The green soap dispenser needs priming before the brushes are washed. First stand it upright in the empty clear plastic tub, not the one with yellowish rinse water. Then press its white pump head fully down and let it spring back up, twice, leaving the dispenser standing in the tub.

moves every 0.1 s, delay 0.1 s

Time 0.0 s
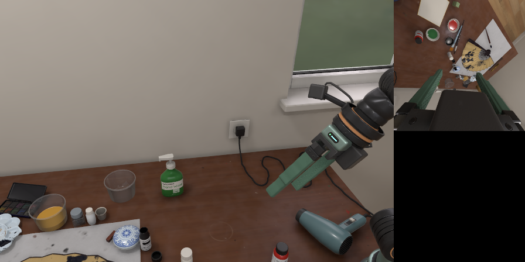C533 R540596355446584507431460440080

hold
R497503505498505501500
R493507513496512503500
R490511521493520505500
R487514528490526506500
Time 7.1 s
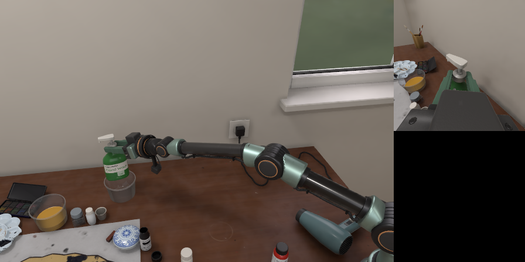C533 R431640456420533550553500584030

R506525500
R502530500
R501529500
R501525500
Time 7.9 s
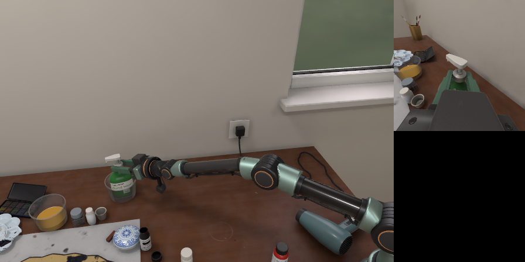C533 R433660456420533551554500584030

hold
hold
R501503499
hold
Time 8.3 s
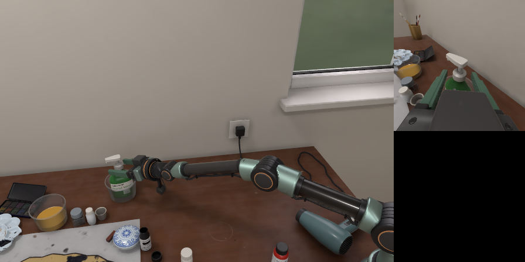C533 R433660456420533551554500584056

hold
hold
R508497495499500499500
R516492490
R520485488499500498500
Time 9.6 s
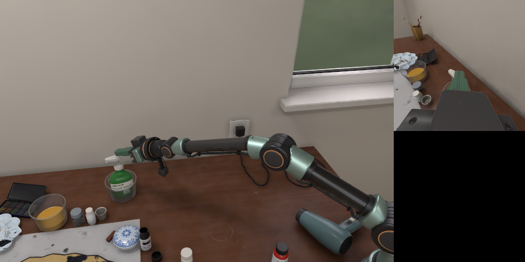C533 R435644454423542549554500584000

R498500502500500500500
hold
hold
R500511500
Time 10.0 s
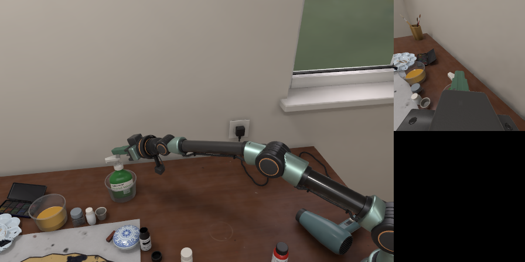C533 R433644456424543549554500584000

R500522500
R501524500
R502522499
R503519498
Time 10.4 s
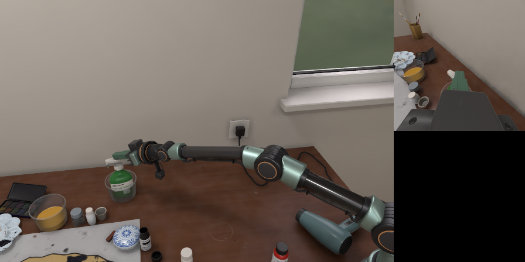C533 R433649456423541549554500584000

R503516498
hold
hold
hold
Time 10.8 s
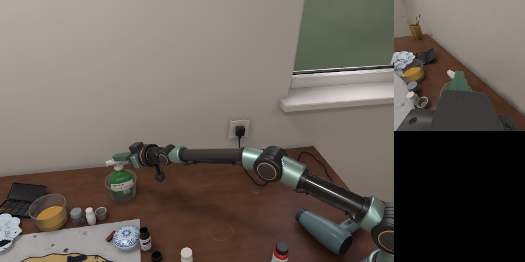C533 R433650456422539549554500584000

hold
hold
R502502499
R501490500
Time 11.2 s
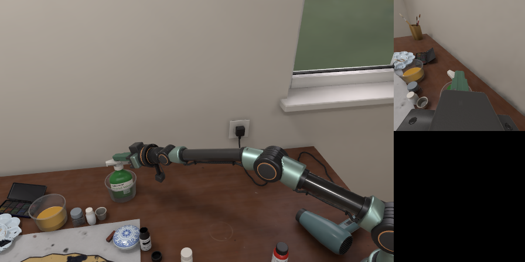C533 R433650456422539549554500584000

R500486500
R500486500
hold
R500501500
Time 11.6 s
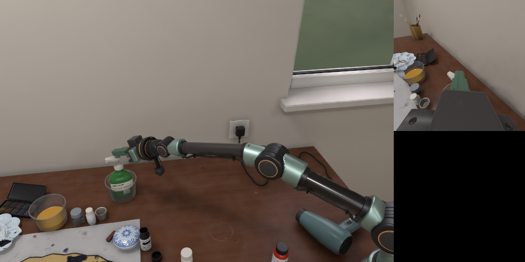C533 R433644456424542549554500584000

R500512500
R501520499
R502521499
R503522498
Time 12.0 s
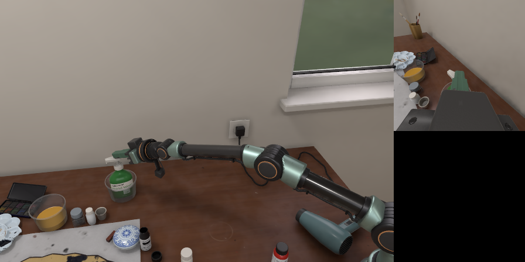C533 R433648456423542549554500584000

R503520498
hold
hold
hold
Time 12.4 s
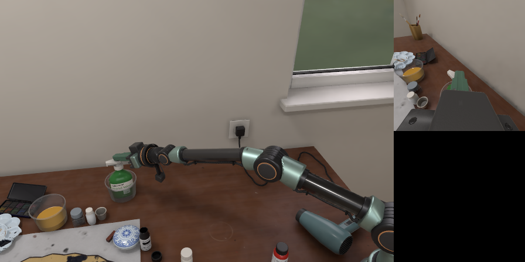C533 R433650456422539549554500584000

hold
hold
R502504499
R502491499498500496540
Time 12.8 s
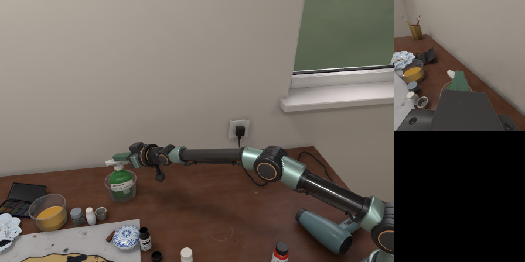C533 R433650456422539549554500584000

R505477497498500497540
R508465495499500499540
R516462490500500500540
R524469485500500499534
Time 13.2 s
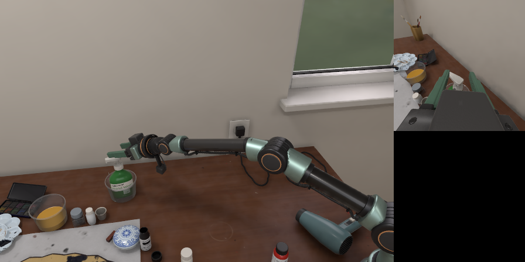C533 R435640455423542549554500584046

R524475485
R519482488
R511490493
hold
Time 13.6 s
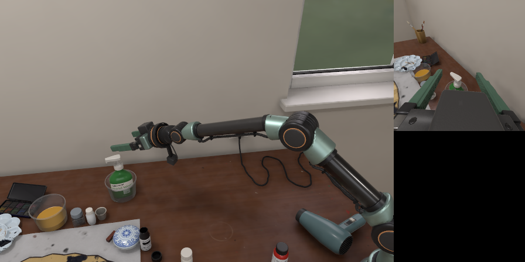C533 R445629449424542549554500584080

hold
hold
hold
hold
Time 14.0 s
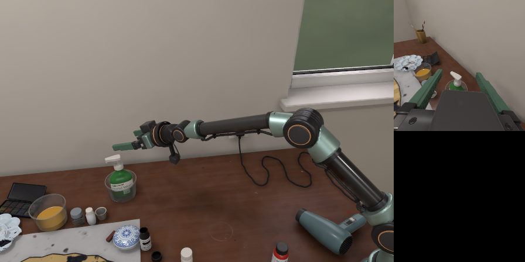C533 R446629448424543549554500584080

hold
hold
hold
hold
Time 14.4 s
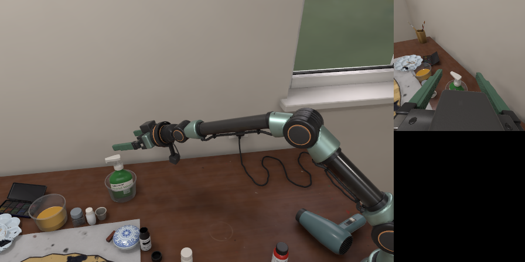C533 R446629448424543549554500584080

hold
hold
hold
hold
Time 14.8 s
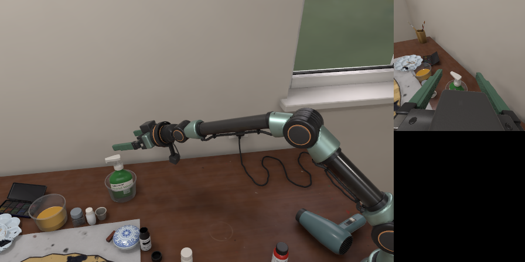C533 R446629448424543549554500584080

hold
hold
hold
hold
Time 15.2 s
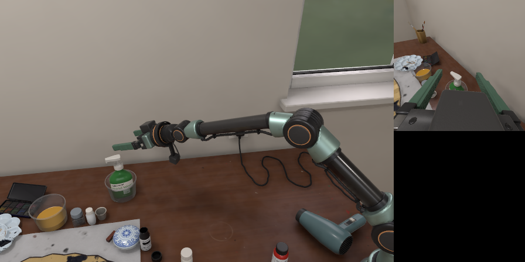C533 R446629448424543549554500584080

done
